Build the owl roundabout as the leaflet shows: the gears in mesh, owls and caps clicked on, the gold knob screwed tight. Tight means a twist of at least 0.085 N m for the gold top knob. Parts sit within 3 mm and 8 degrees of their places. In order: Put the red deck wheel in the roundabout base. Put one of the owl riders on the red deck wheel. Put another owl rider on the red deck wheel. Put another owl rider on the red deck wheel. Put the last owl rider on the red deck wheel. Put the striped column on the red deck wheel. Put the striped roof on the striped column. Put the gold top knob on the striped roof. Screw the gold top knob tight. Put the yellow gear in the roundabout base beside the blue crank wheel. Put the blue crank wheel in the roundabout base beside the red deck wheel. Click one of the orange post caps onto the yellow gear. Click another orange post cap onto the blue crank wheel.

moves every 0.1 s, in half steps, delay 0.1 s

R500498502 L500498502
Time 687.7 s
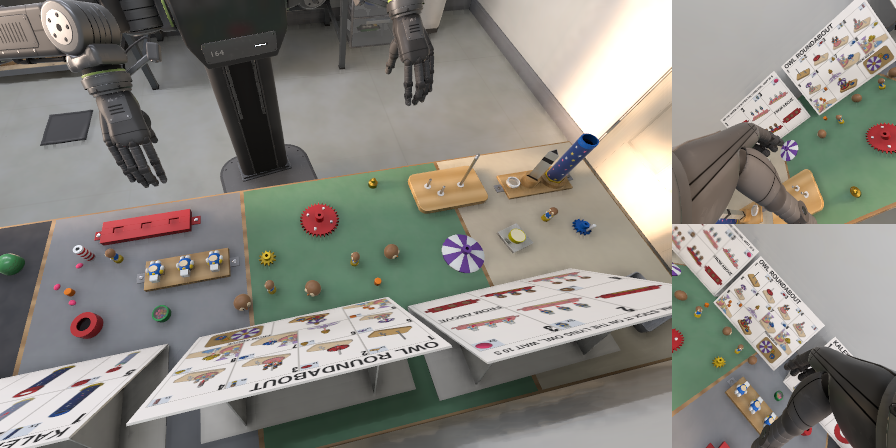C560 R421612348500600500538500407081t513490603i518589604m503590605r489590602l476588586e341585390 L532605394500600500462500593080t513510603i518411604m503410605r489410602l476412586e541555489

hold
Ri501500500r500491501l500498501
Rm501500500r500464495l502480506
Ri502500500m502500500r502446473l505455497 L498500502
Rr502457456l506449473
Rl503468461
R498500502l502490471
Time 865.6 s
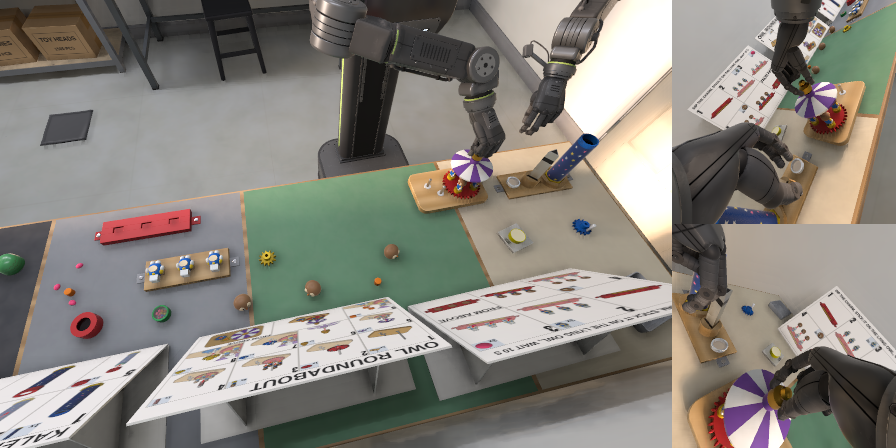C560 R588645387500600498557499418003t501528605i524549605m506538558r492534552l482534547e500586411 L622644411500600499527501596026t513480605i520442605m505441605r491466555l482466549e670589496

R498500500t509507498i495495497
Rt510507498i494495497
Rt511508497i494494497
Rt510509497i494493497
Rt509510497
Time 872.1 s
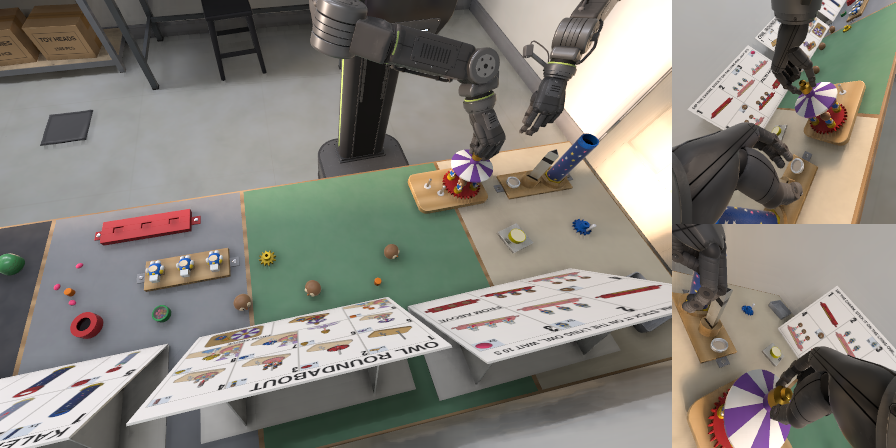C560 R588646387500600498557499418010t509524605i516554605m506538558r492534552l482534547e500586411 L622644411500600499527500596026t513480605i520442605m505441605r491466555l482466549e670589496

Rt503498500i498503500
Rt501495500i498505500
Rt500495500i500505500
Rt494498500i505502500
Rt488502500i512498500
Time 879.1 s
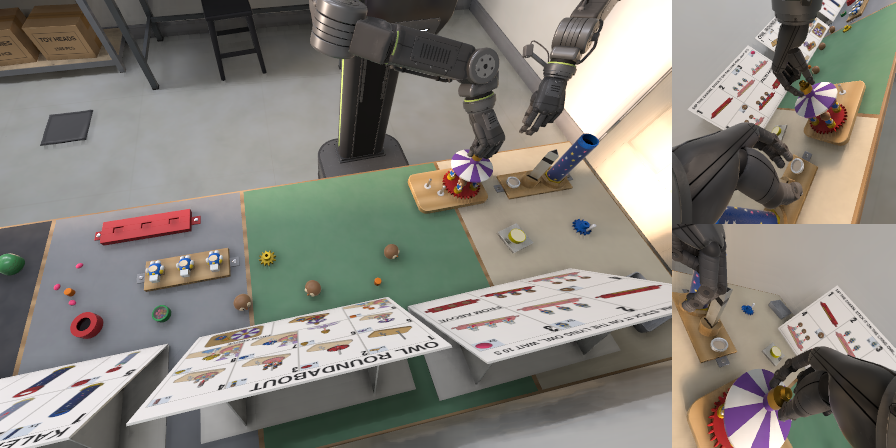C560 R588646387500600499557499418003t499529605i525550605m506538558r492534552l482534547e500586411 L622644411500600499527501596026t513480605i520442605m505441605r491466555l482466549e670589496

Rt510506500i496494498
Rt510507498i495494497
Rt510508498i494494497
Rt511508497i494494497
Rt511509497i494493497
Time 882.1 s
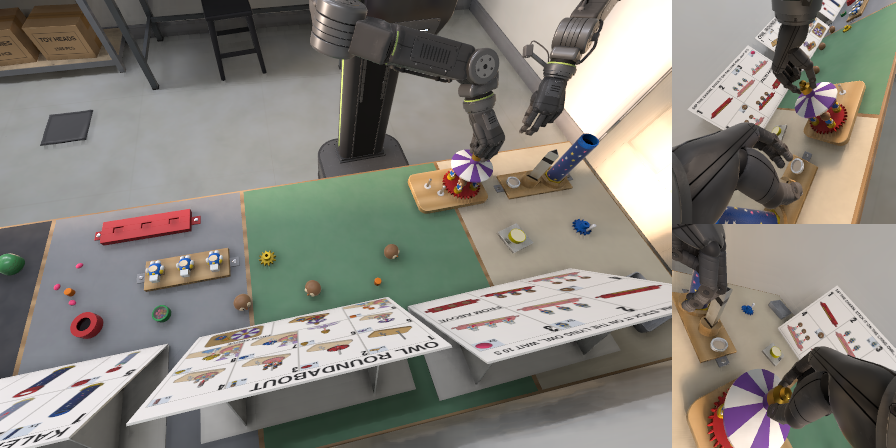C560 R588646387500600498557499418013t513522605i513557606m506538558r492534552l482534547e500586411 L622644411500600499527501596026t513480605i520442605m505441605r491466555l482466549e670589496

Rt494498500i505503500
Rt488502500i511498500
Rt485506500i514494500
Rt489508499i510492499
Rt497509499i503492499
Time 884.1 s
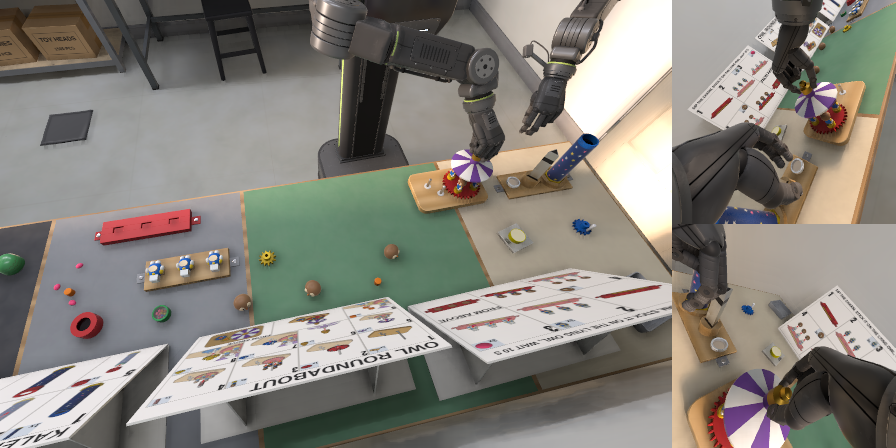C560 R588646387500600498557499418013t513522605i513557605m506538558r492534552l482534547e500586411 L622644411500600499527501596026t513480605i520442605m505441605r491466555l482466549e670589496

Rt490500500i509500500
Rt485505500i513495500
Rt486508500i512493500
Rt494509499i506492499
Rt503510500i499491499
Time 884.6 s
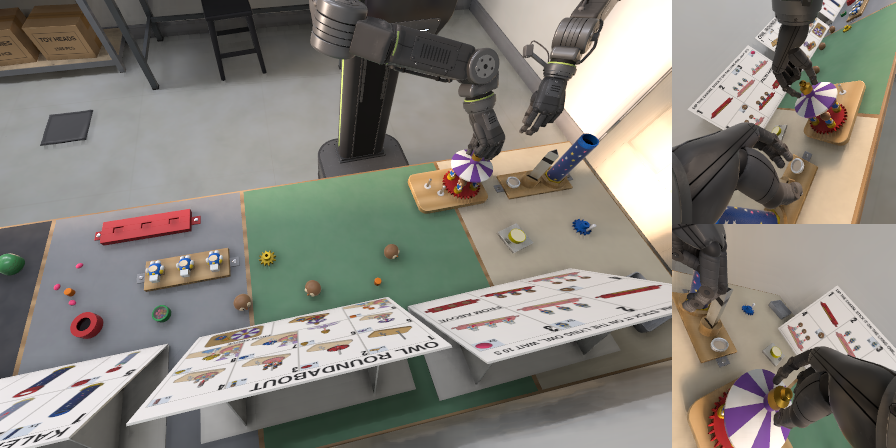C560 R588646387500600499557499418010t498524605i527555606m506538558r492534552l482534547e500586411 L622644411500600499527501596026t513480605i520442605m505441605r491466555l482466549e670589496

Rt508511500i494490498
Rt510507500i494492498
hold
Rt509507499i495494498
Rt510507498i495494497
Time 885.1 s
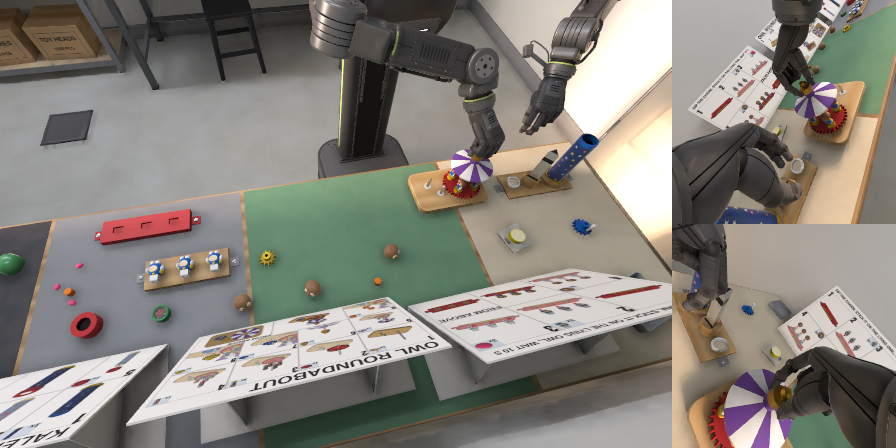C560 R588646387500600498557499418004t501528605i524550605m506538558r492534552l482534547e500586411 L622644411500600499527501596026t513480605i520442605m505441605r491466555l482466549e670589496

Rt511507498i495494497
Rt511507498i494494497
Rt512508498i494494498
Rt512509498i494493498
Rt512510498
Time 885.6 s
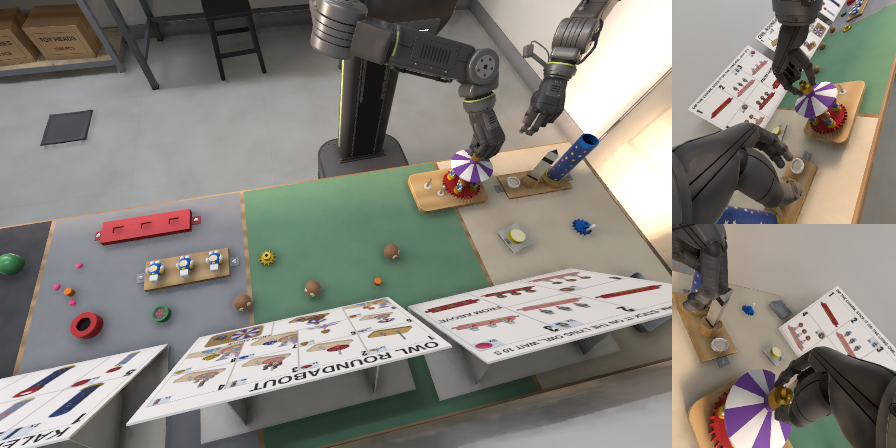C560 R588646387500600499557499418008t504525604i518553605m506538558r492534552l482534547e500586411 L622644411500600499527501596026t513480605i520442605m505441605r491466555l482466549e670589496

Rt509509498
Rt508505498i499495498
Rt508498500i498502500
Rt508495501i498506500
hold
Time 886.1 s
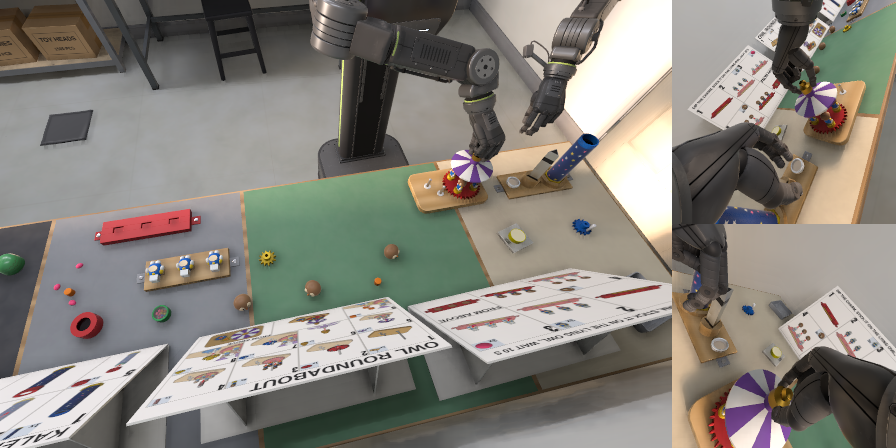C560 R588646387500600498557499418013t510522604i513557606m506538558r492534552l482534547e500586411 L622644411500600499527501596026t513480605i520442605m505441605r491466555l482466549e670589496

Rt501497500
Ri500501500
Rt499499500i501500500
Rt500501500i500499500
Rt499500500m500500502r500500502l500500501
Rm499500502l500500502
Ri501500500 Lt500499500i500501500l501501501
Rm500500501r499500502 L494502500500498502500t500495500i500505500m500505500
Rm500500501l500500501 L488508500498498506500
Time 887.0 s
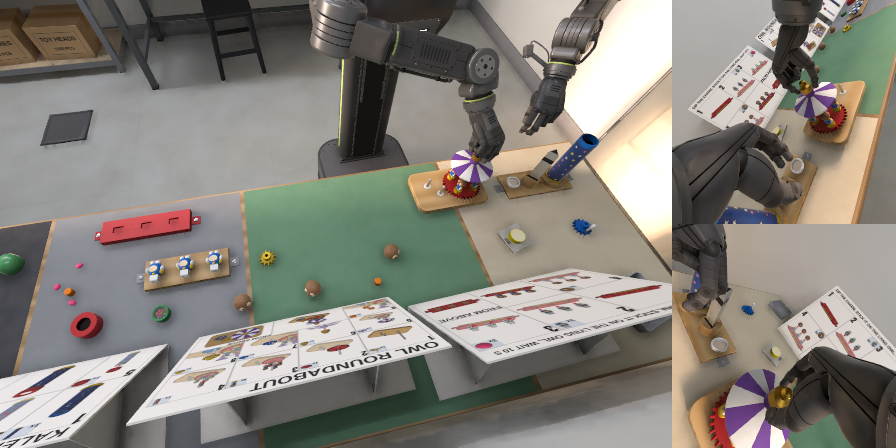C560 R588646387500600499557499418018t512519605i513560606m505538560r492534554l482534548e500586411 L622644411500600499527501596025t513480605i520442605m505441605r491466555l482467550e670589496

L480516500498494512500t500495500i500505500m500505500
L470524500496492518500t500496500i500505500m500505500
Rm500499501 L462534498496488524500t500496500i500505500m500505500
Rl500499501 L454542499494484530500t500495500i500506500m500505500
L448548497494482532500t500495500m500504500
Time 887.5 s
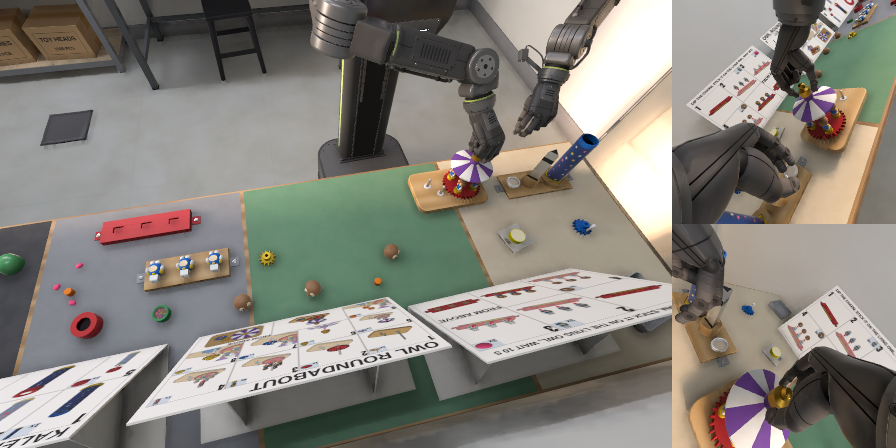C560 R588646387500600498557499418018t512519605i513560606m505538561r491534556l482534549e500586411 L618648411492600498523504597011t513473605i520450606m505449605r491466555l482467550e670591495

Rm500499501 L446550497492482534500t500497499i499502499m500501499
L444550497492482536500t500492497i499505498m500504498r500500499l500500499
L442550499492482536500t499499500i499500500m500501500r500500501l500499500
L444548499494484536500i500499501r500500501l500499500
L448548497494484534500l500500501
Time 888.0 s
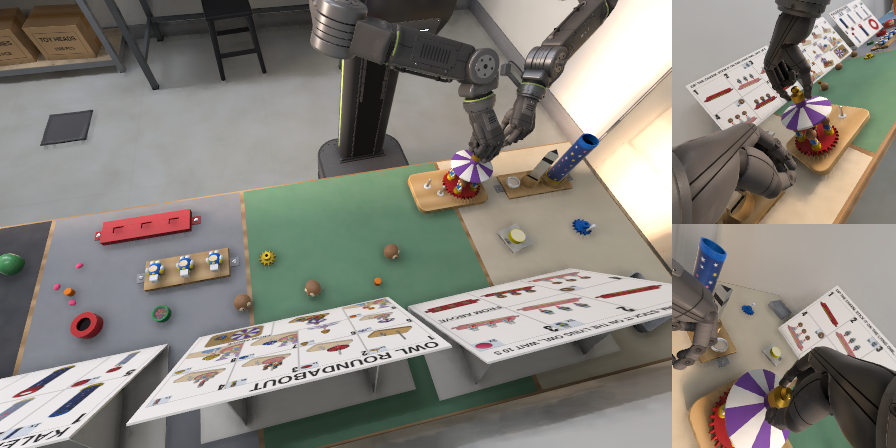C560 R588646387500600498557499418017t512519605i513560606m505536562r491534556l482533550e500586411 L608657409470595491509512599000t513466603i520455604m505454604r492466555l482467550e670598492

L456544495494488526500
L464542490496492516500r500500499
L472538488
L476534486
L482532486
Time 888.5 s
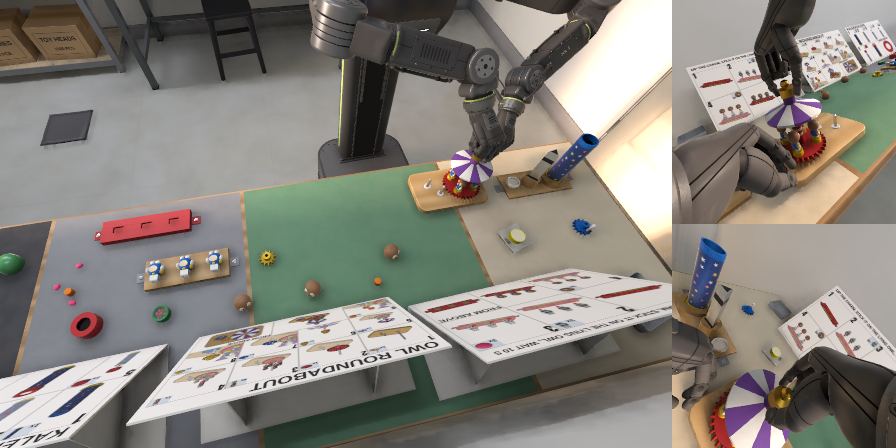C560 R588646387500600498557499418017t512519605i513560606m505536562r491534556l482533550e500586411 L598667407456589486500515599002t512468604i520453606m505453605r492466555l482467550e669609487

L484530488e486516470
L486526490e490516478
L488520492e492512482
Le494508488
hold
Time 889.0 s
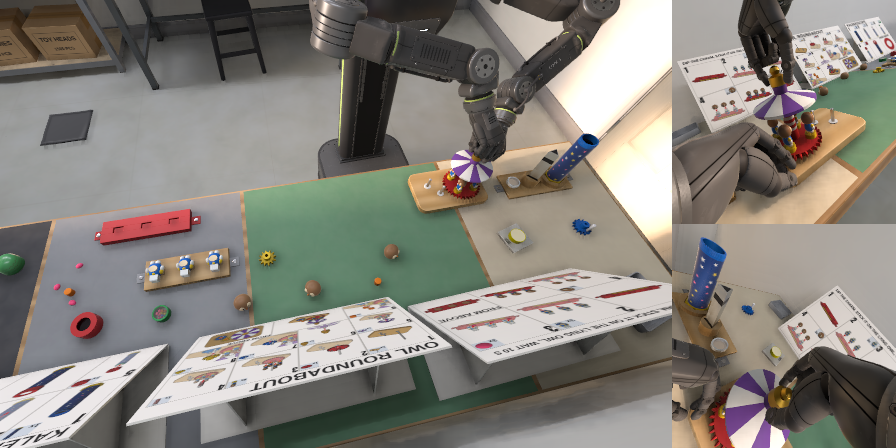C560 R588646387500600498557499418017t512519605i513560606m505536562r491534556l482533550e500586411 L596672405456589486499515599002t512468604i520453606m505453605r492466555l482467550e667612483

L496502500
hold
hold
hold
hold
L496502500
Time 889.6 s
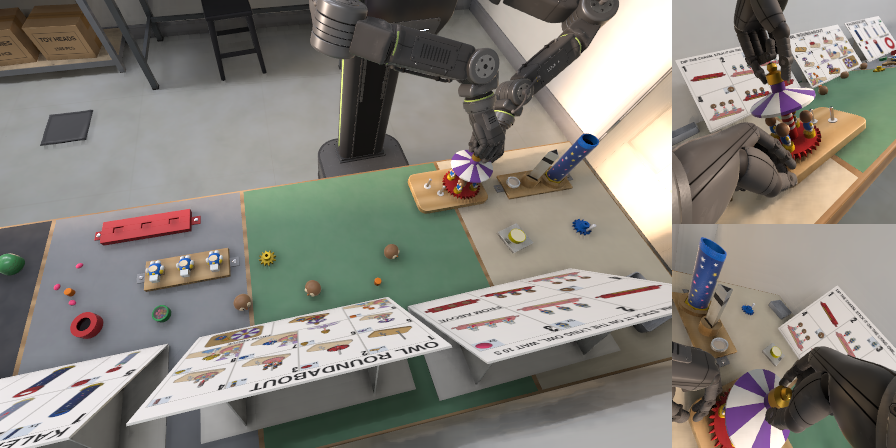C560 R588646387500600499557499418017t512519605i513560606m505536562r491534556l482533550e500586411 L595673404456589486499515599002t512468604i520453606m505453605r492466555l482467550e667613482

L496506500
L496508500
L498508500
L498508500
hold
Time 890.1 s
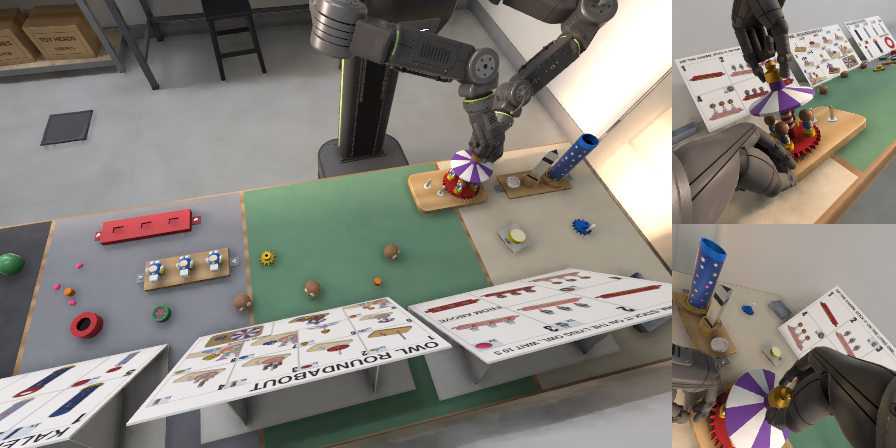C560 R588646387500600498557499418017t512519605i513560606m505536562r491534556l482533550e500586411 L595674404456589486499516599002t512468604i520453606m505454604r492466555l482467550e667613482

L498506502
L498504502m501499502
hold
hold
Lm500498502
hold
Lm500497503
hold
Lm500497503
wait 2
Rt500505500i499495500 Lm500496502
Rt500506500i499493500
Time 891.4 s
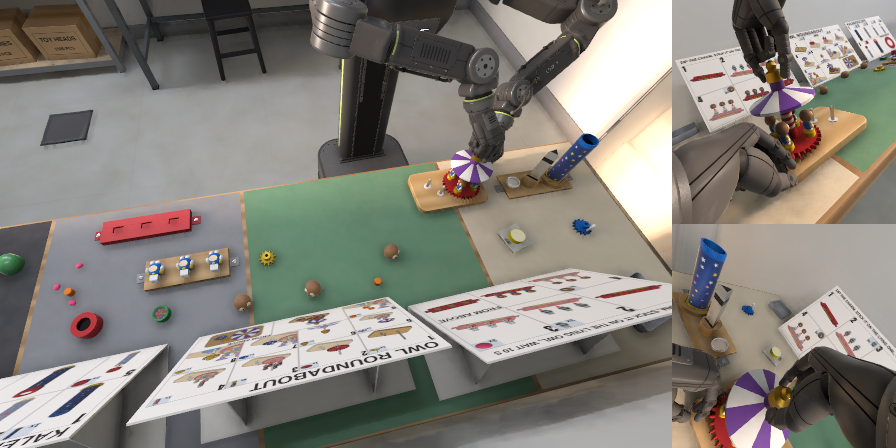C560 R588646387500600498557499418017t512519605i513560606m505536562r491534556l482533550e500586411 L595673404456589485499516599001t512468604i520453606m505455605r492466555l482467550e667613482

Rt500506500i500493500
Rt500505499i500498499
Ri501492498r500500499 Lm500495503
Rt501510497i502486496m500500498r500500498l501500498 L496504502
Rt502515495i503481494m500500497r500500497
Rt502515495
Rm500500497r500500498l501500498 Lm500495503
Rm500500497r500500498
Rr500500498l501500498
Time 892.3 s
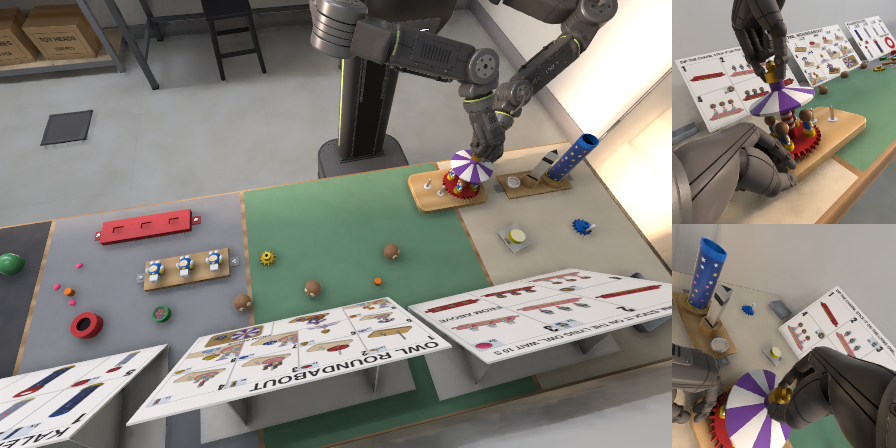C560 R588646387500600498557499418009t513525604i513555606m505536559r491534553l483533547e500586411 L595673404456589486499516599002t512468604i520453606m505454605r492466555l482467550e667613482

Rm500500497r500500498l500500498
hold
Rm500500497r500500498l500500498 Lm500494503
hold
hold
Rm500501499r500501498l500501499
hold
hold
Lm501494503
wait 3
Rt501513496i502487496m500500501r500500501
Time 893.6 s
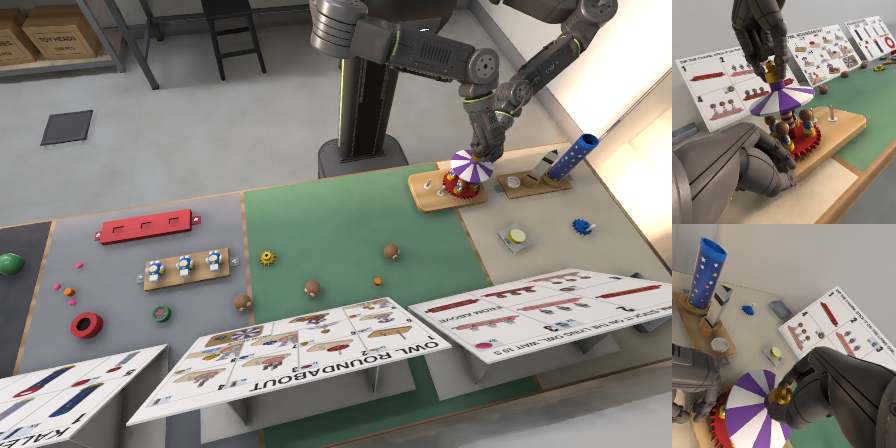C560 R588646387500600498557499418009t513524604i513555606m505537553r492534548l482534543e500586411 L595673404456589486499516599002t512468604i520453606m505454605r492466555l482467550e667613482

Rt500500499i500500499l500500501
Rt499495500i500505500m500500502r500499502l500500502 Lm500493503
Rt496496500i504504500m500500502r500499502
Rt491499500i509500500m500500502r500500502l501499502
Rt487504500i512496500m500500502r500500502 L498504500
Rt488507500i511494500
Rt496509500i504492500m500500502l500500501
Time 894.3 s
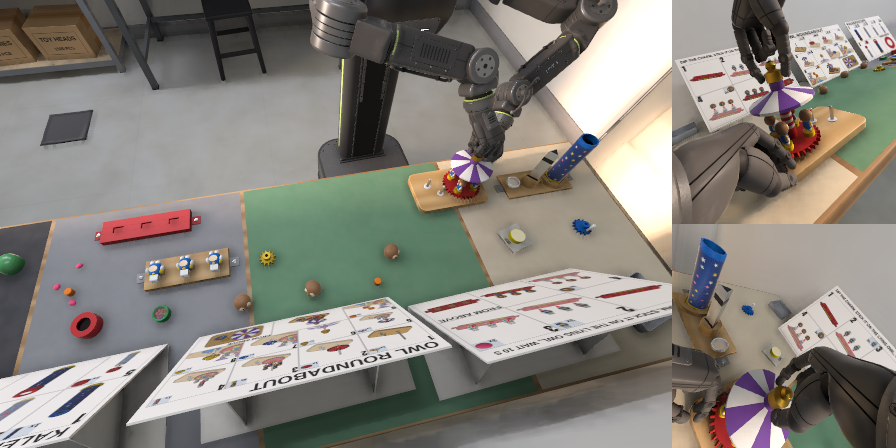C560 R588646387500600498557499418013t504522604i522558606m505537556r492534551l482533546e500586411 L595673404456589486499516599002t512468604i520453606m505453605r492466555l482467550e667613482

Rt506512499i497488498r500500501
Rt512515498i492484496
Rt515511499l500500501
Ri494490496 Lm501493503
Rt513511497r500500501
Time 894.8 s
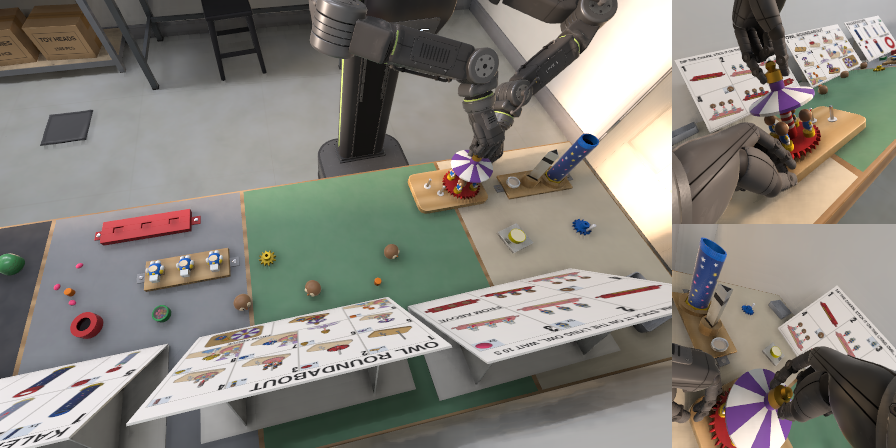C560 R588646387500600498557499418002t501528605i524549606m505537558r492533552l482533547e500586411 L595673404456589486499516599002t512468604i520453606m505453605r492466555l482467550e667613482

Rt513512497i494489495m500500501
Rt513513496
Rt514514495i494488495 L496506500
Rt514515495 L496504500
Rt514516495 Lm500494503
